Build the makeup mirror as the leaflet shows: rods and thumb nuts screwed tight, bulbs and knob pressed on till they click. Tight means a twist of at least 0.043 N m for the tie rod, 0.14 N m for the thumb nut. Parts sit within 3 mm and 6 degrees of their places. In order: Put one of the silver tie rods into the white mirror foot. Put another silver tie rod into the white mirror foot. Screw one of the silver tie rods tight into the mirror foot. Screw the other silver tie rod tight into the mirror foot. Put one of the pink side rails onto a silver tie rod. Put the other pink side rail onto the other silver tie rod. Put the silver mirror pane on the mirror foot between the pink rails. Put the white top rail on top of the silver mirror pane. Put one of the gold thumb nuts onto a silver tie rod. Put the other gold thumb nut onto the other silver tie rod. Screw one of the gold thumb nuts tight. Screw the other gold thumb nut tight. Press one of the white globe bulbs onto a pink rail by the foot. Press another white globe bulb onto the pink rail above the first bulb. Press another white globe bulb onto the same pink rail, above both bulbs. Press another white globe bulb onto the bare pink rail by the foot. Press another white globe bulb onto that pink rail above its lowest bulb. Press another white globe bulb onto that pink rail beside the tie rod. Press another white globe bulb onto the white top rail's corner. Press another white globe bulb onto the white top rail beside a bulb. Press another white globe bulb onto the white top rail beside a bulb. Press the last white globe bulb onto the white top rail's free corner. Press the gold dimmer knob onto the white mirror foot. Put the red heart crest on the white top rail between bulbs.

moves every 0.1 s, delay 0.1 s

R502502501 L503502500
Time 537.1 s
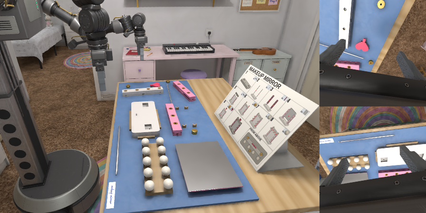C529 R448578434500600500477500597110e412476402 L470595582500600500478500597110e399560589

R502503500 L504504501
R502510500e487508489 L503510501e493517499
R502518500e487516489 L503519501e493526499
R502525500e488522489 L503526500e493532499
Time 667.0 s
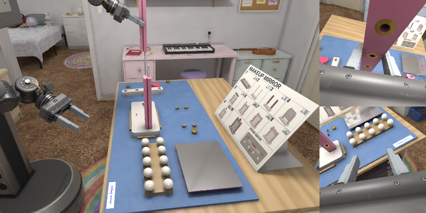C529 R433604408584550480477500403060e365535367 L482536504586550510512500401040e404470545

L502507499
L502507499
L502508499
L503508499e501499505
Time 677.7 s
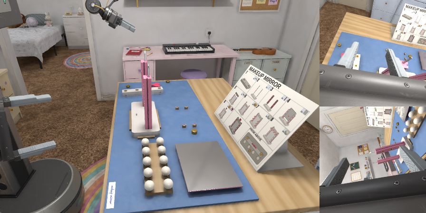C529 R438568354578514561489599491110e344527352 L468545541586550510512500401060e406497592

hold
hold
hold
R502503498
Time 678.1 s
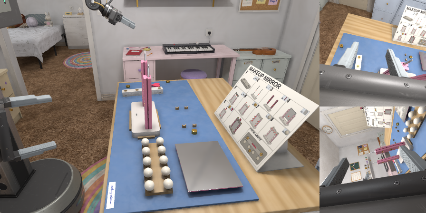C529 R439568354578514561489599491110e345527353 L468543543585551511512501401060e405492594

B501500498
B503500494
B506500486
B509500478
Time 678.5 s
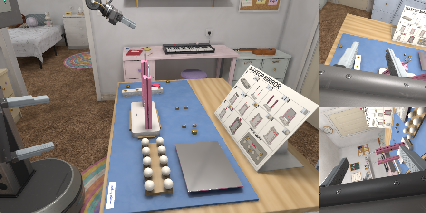C529 R437568353578514560489599491110e344527352 L469543541586551510511501401060e406492593

R503504497 B513500471
R502504496 L505504498 B516500465
B519499458
B521499452
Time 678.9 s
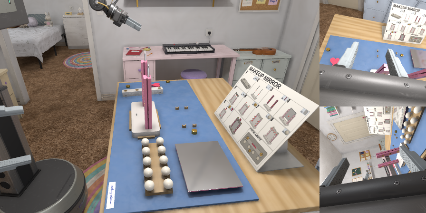C529 R429568340584514553488599492110e337527348 L478543524586551502502501400060e419492583

L504503498 B524499447
R502503497 B527499441
R502503497 B529498435
R501503497 B531498429
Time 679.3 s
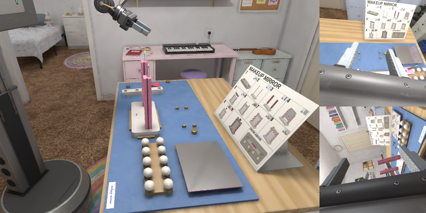C529 R411568319591514538487599494110e323528343 L490543492585551488485501401060e440492561

L504503497 B533497427
B534497426
B536497422
B536497422
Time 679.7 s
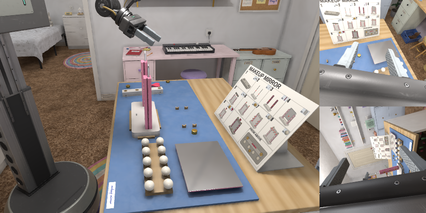C529 R380568295598514516486599497110e300527339 L498543445580551468463501407060e465492525

B537497419
B537497419
L502503498500501500500 B537497419
B538497417
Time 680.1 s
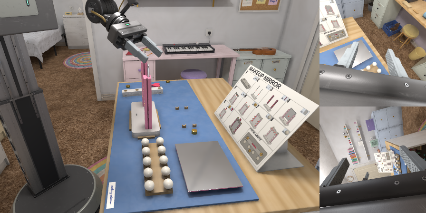C529 R344569276599514492486599501110e276527341 L495544393570551450441501419060e481492481

R495496508 L497497508 B537497419
R494495508 L493494509 B535497421
B534497424
B534497426
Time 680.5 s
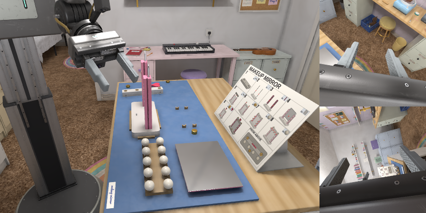C529 R301567272593514467487599504110e250525350 L477542347554551433422501437060e487491433

B533497430
R506503497 B530497435
R507498500 B528498439
L508502503 B526498444
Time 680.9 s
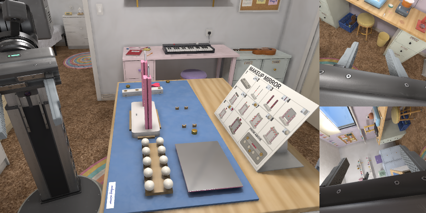C529 R264569273584514448489599507110e232525362 L452543308539551423410501455060e482492391

B524498449
B522498453
R496504499 L494499499 B519498459
B515499467
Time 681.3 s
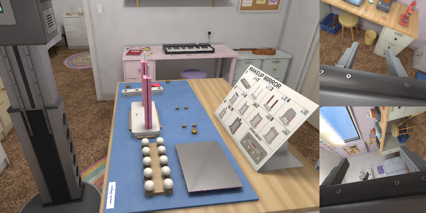C529 R243568279575515435489599509110e221525373 L434544285526551418405500470060e471491360

B512499472
L505505503 B509499479
B506499485
R505503498500500500500 L506507500
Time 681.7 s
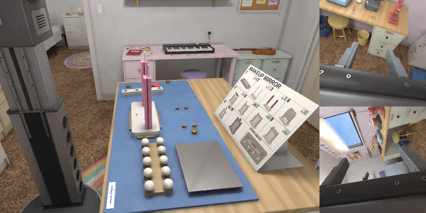C529 R229567284570514430490599510110e215524380 L420542276520551416403501477060e464490345

B500499499
B500499504
R498505502 L498503502 B500499510
B500499517
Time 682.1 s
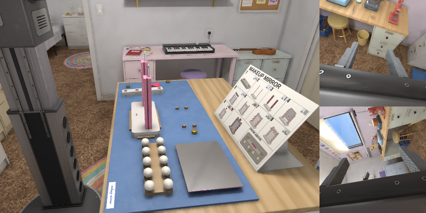C529 R230567282570514430490599510110e216525379 L421542276521551416403501477060e464491344

B500499524
R504504499 L504506500 B500499530
B500499535
R501505500 L501505501 B500499540
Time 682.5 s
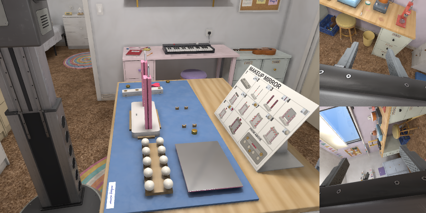C529 R244567272576514436490599509110e220525369 L435542281527551418405501469060e471491352

B500499545
B500499551
L502505500 B500499555
R502504500 B501499559
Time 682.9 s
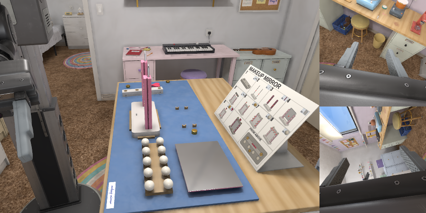C529 R270567258584514448489599507110e232525351 L457542294539551423410501455060e482491368

B501499563
B501499568
R502504500 L501505501 B500499571
B500499573
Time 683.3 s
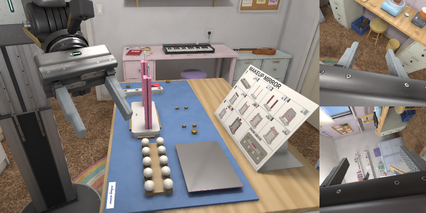C529 R308568243593513466487599505110e252525328 L484542316553551432421501439060e494491393

L504502501499499501500 B501499576
B501499578
L506503500 B501499581
R506500501 B501499582
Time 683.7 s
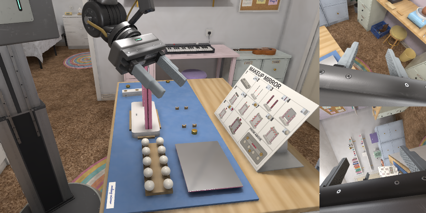C529 R356569237598513488487599502110e281525306 L509543350568550447439500421060e503492427

B501498583
B501498584
B502498584
R507497505 L509506501 B502498584
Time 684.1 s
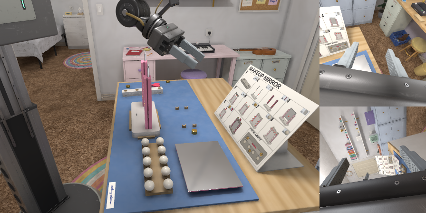C529 R407569242598513514487599498110e319523290 L527542391580550466461500408060e502493467

R508497507 L511507501500500501500 B502499586
R510496509500499500500 L512508502 B502499587
R509495510 L512509503 B502499583
L509508502 B502499581
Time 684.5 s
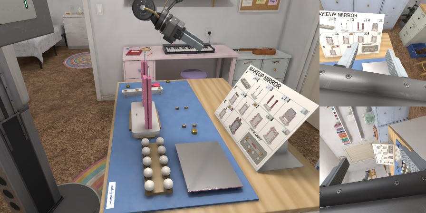C529 R458569262591514539488599495110e359521284 L536542436586550488487500401060e491494505

B501498577
R499497504501500499500 L502503496501501501500 B501498576
B502498573
R494501495 L497498492 B502498568
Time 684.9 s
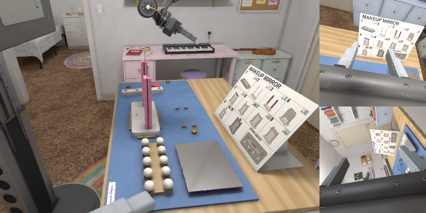C529 R499567294579514560489599492110e397522289 L534545482585551508510500400060e472493534

R494504490501501500500 L496496489 B501498566
R497506488 L497496489 B501498562
R502506491500501500500 B502498556
L508505503500500500500 B502498552
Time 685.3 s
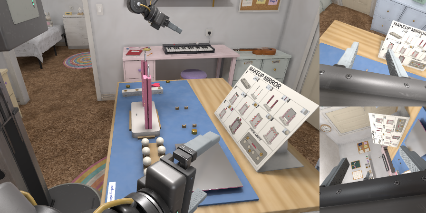C529 R522567321566512574492599491110e428526302 L520542511583550525529501404060e454492550

R510504504499500501500 B502497551
L509508509 B501497547
L505504504 B501497540
B501497533
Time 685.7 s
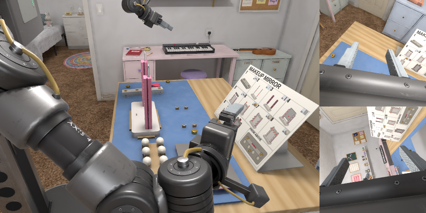C529 R541568349555514583492599488110e449527315 L510544537578551537543500410060e437493563

R500503492 L502500495 B500497526
R502504494 B500497522
B501497516
R502501500 L503503503 B501497511
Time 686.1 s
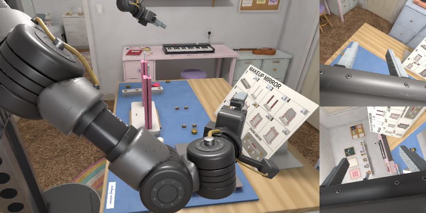C529 R547568361548514586493599488110e460527323 L503543546575550543549501413060e426492569

L501502502 B500497507
R500501498
L500500498
hold
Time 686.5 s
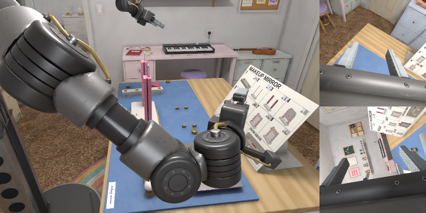C529 R549568365547514587493599488110e462527324 L501543549574550544551500414060e423492571

R502503500
L503503502
hold
L502502502
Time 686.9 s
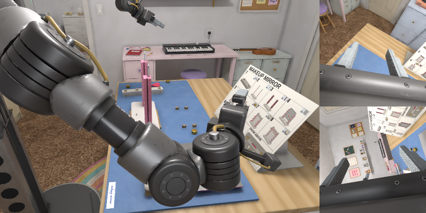C529 R548568364547514587493599488110e462527324 L501543548574550544551501414060e424492570

hold
hold
hold
B500500500
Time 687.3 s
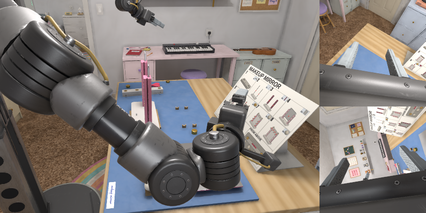C529 R548568364547514587493599488110e462527324 L501543548574550544551501414060e424492570

R502504500 L503504502
R502509500e496500493 L503509502e500502499
R502515500e496506493 L502515502e500509499
R502520499e496511493 L502520501e500514499
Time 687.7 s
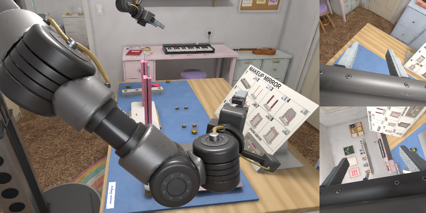C529 R548570364547514587493599488110e462528324 L501545549574550544551501414060e424493570

R502524499e496516495 L503524501e501517499
R502530500e497522497 L503530501e501521499
R503529500e497521496 L503529501e501521499
R503527500e496519494 L503527502e500520499
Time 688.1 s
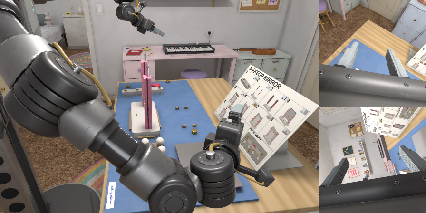C529 R548580364547514587493599488110e462537325 L501555549574550544551500414060e424502570

R502525499e496516493 L502524502e500518499
R501525499e496516493 L502524501e500518499
R502524499e496516493 L502525501e501518499
R502525500e496516494 L503526501e501519499
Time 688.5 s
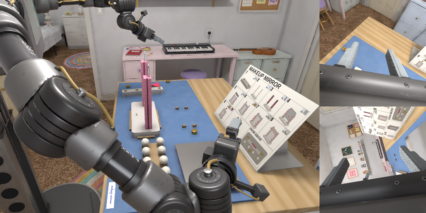C529 R548589364547514587493599488110e462547325 L501564548574550544551500414060e424512570

R503522500e497513493 L503522502e501515499
R502524500e497515494 L503524502e500517499
R502523500e497515493 L502523501e500517499
R502526500e496517494 L502526501e501519499
